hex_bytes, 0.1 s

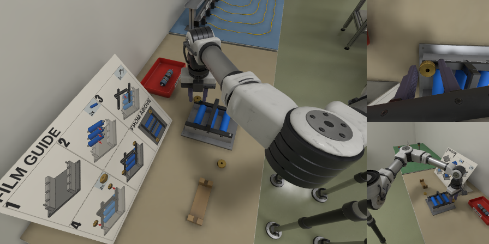R 33 506 451, 0 100 0, 100 0 -8, 37. Base. Camera 576, -3 82 56, 100 4 0

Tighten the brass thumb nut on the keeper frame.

800800800800800800FF4800800800
